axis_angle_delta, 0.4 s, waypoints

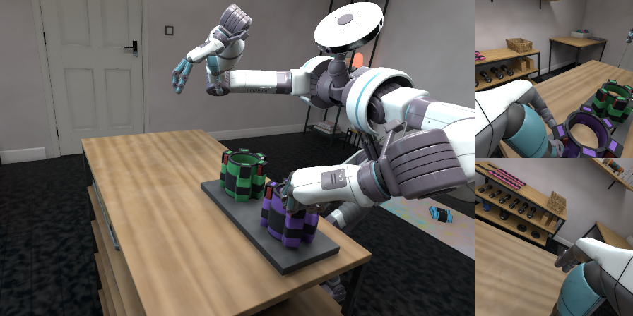R 733 20 259, 0 0 -100, 100 0 0, 119, tips 21 -13 152, 30 130 154, 6 130 155. L 645 598 140, -18 -54 -82, -95 32 0, 10, tips 21 -37 153, 23 -81 155, 9 -54 79. Camera 980 1054 463, -34 -86 -39, -94 33 10

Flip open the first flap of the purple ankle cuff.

right position: 0.0 -0.1 0.0
left position: 0.1 0.2 0.4; rotation: -0.02 -1.00 0.07 0.4; gripper: 0.0; thumb: 0.2 -0.9 -0.2; index: 0.1 0.8 -0.2; middle: 0.0 -0.2 -0.1
